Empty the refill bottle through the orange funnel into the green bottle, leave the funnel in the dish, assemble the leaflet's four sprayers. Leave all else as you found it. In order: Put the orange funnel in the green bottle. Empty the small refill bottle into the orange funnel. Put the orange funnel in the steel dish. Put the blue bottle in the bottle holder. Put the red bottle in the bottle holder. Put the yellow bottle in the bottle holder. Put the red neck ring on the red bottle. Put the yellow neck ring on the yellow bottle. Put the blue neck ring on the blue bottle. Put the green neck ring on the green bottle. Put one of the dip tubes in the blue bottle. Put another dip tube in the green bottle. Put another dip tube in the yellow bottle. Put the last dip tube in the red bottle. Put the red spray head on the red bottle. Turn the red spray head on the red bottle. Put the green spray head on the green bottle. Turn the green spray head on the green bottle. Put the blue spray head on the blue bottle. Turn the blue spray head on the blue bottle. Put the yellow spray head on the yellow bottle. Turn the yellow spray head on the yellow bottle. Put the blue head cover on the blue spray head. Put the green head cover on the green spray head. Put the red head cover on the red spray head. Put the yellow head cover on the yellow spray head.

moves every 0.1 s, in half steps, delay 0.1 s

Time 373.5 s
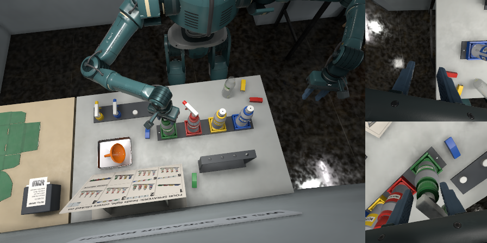C570 R473712333499600501407499538049e409671369 L617695350498599486401500513040e645641428

R500486500
R500476500e497480494
R500464502e495466491
R498452502e493456491
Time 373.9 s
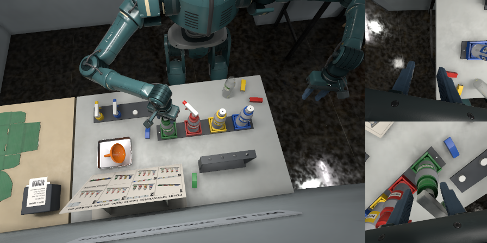C570 R473708333499600501407499538049e409670369 L617695350498599486401500513040e645641428

R492446503500498500500e489452494
R483446504500494500500e482450500
R469454508500488500500e472454513
R454464514500484500500
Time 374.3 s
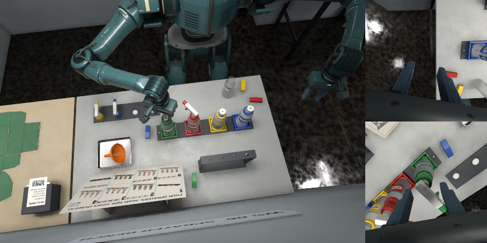C570 R470697334499600500406499535049e406660368 L617695350498599486401500513040e645641428

R439480520500478500500
R424494526502472500500
R414500529502468498500
R409502531500466498500
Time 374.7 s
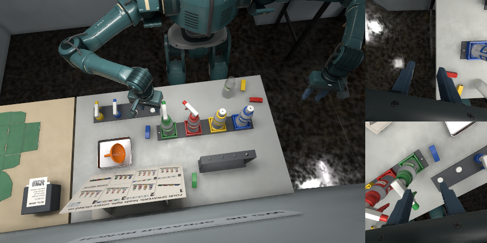C570 R456693339499600501402499518049e397655376 L617695350498599486401500513040e645641428

R407502530498466500500
R408504528500466500500
R412510527500470500500
R420520528500474500500
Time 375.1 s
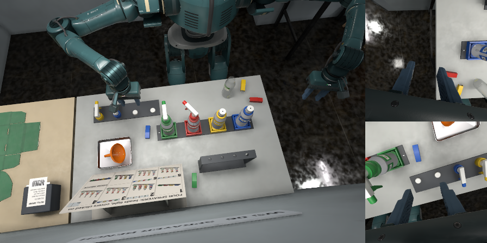C570 R437694345500600500400500493049e385651395 L617695350498599486401500513040e645641428

R424530526500482500500
R428540523500490500500
R435554520500498500500
R441566519500504502494
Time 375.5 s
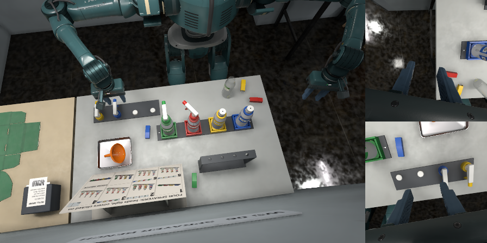C570 R421701350501600500402501482049e379646411 L617695350498599486401500513040e645641428

R447572517500506502500
R456572516500506500490
R464570513500506500500
R472568511500504500497
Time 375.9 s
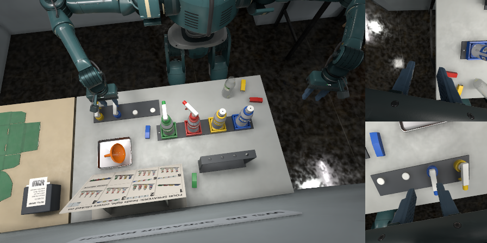C570 R411717354500600500401500486037e378643419 L617695350498599486401500513040e645641428

R483566506
R491560505
R495552505
R498540504
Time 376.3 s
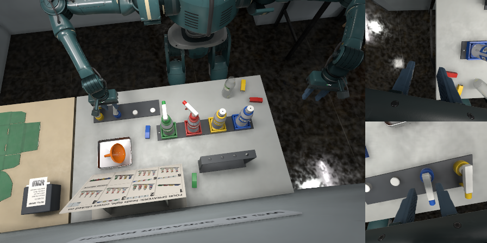C570 R407730356500600500401500487034e378644418 L617695350498599486401500513040e645641428

R500528502
R500516500
R500508500
hold
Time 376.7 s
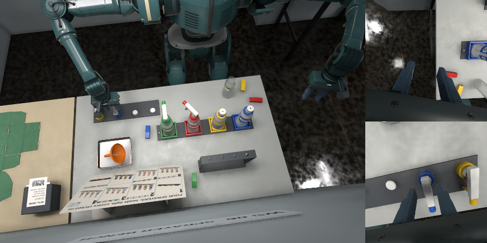C570 R407735356500600500401500487034e378645416 L617695350498599486401500513040e645641428

hold
hold
hold
hold
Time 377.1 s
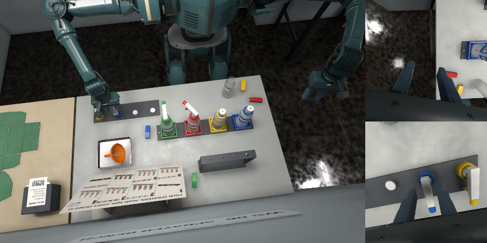C570 R407736356500600500401500487034e378645416 L617695350498599486401500513040e645641428

hold
hold
hold
hold
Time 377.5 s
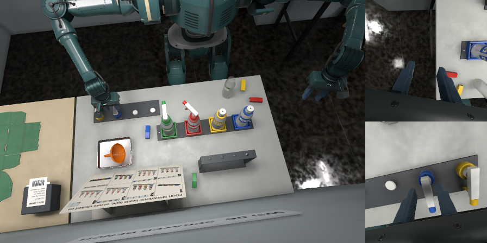C570 R407736356500600500401500487034e378645416 L617695350498599486401500513040e645641428

hold
R500504500
R500508502500500500503
R500510502
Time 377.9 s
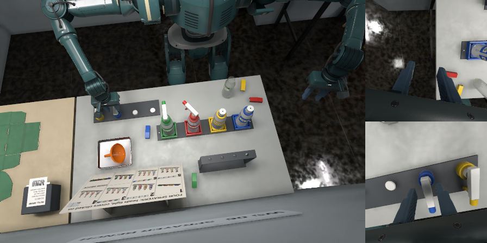C570 R407736356500600500401500487034e378645416 L617695350498599486401500513040e645641428

R500510502500502500495
R500510500
R500510500
R500510500
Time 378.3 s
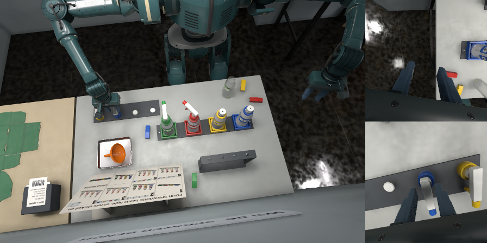C570 R407738356500600500401500488032e379646415 L617695350498599486401500513040e645641428

R502510502500500500497
R502510502
R500510500
R500510498
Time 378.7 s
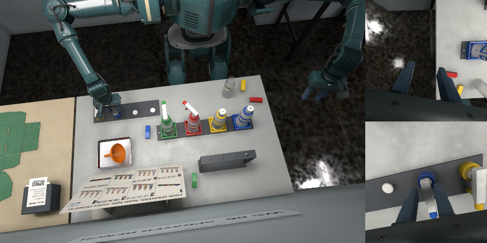C570 R407740357500600500401500488029e379647415 L617695350498599486401500513040e645641428

R500510500
R500508500
hold
R500502500
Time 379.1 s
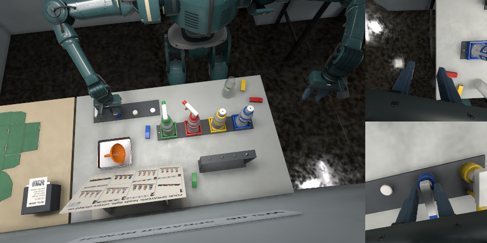C570 R407742356500600500401500488029e379648414 L617695350498599486401500513040e645641428

hold
hold
hold
hold
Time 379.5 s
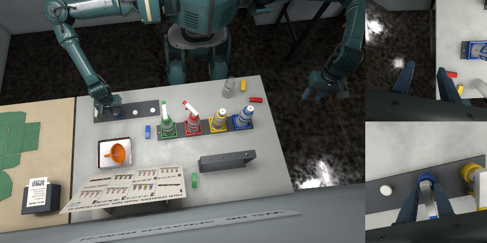C570 R407742356500600500401500488029e379648414 L617695350498599486401500513040e645641428

hold
hold
hold
hold
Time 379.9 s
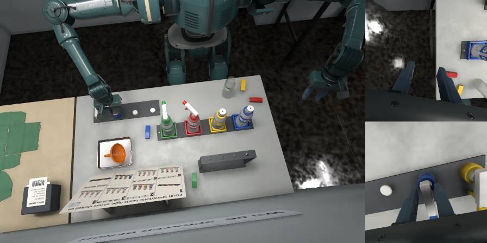C570 R407742356500600500401500488029e379648414 L617695350498599486401500513040e645641428

hold
hold
hold
hold
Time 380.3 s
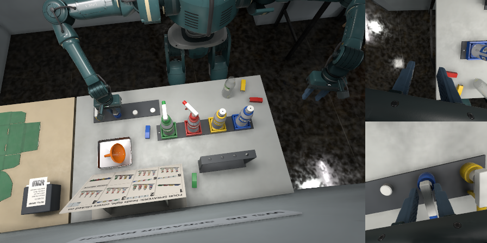C570 R407742356500600500401500488029e379648414 L617695350498599486401500513040e645641428

hold
hold
hold
hold
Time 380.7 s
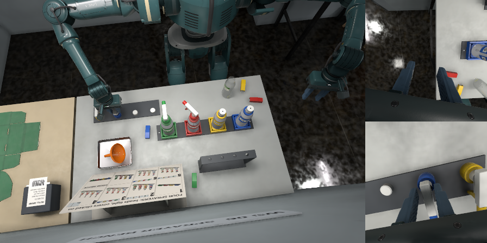C570 R407742356500600500401500488029e379648414 L617695350498599486401500513040e645641428

R500500500500500500491
hold
hold
R500500500500500500491
